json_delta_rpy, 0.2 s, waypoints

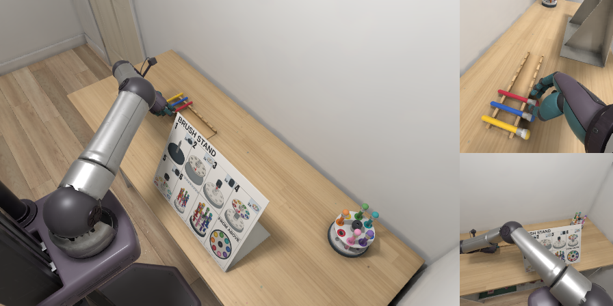R 537 432 898, 48 15 -86, 0 -98 -17, 21, tips 15 29 124, 24 65 125, 6 65 125, -10 41 66, -22 39 60. Base. Camera 114 -480 1836, 39 48 -79, 78 -63 0

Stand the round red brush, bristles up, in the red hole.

{"arm": {"position": {"x": 0.0, "y": 0.0, "z": -8.1}, "thumb": {"thumb_x": -0.1, "thumb_y": 0.1, "thumb_z": 0.0}, "index": {"index_x": -0.1, "index_y": -0.5, "index_z": 0.0}, "middle": {"middle_x": 0.0, "middle_y": 0.1, "middle_z": 0.0}, "ring": {"ring_x": 0.0, "ring_y": 0.0, "ring_z": -0.4}, "little": {"little_x": 0.6, "little_y": 0.8, "little_z": -0.7}}, "base": {"forward": 0.0, "left": 0.1, "turn_left": 0.0}}
